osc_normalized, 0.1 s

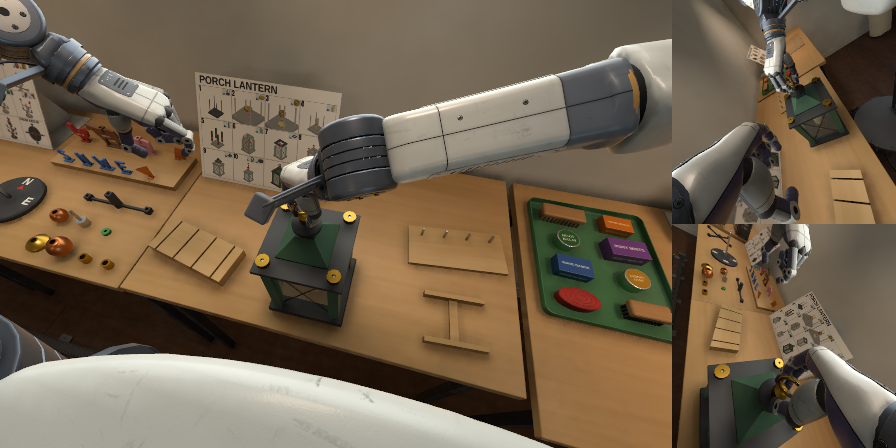R 394 137 1055, 0 1 -100, 68 73 1, 18, tips 16 31 124, 24 63 125, 6 64 125, -10 43 56, -22 42 51. L 426 393 1104, 0 0 -100, -25 97 0, 37, tips 15 -11 113, 15 -82 113, 6 -43 74, -10 -40 66, -22 -39 60. Base. Head 14 55. Camera 120 17 1450, 56 14 -82, 24 -97 0

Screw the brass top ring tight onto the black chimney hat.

[0.000, 0.000, 0.000, 0.012, 0.012, -0.248, 0.94, 0.000, 0.000, 0.000, 0.000, 0.000, 0.000, 0.000, 0.000, 0.000, 0.000, 0.000, 0.000, 0.000, 0.000, 0.000, 0.000, 0.000, 0.000, 0.000, 0.000, 0.000, 0.24, 0.000, 0.000, 0.000, 0.000, 0.000, 0.000, 0.000, 0.000, 0.000, 0.000, 0.000, 0.000, 0.000, 0.000, 0.000, 0.000, 0.000, 0.000, 0.000, 0.000]
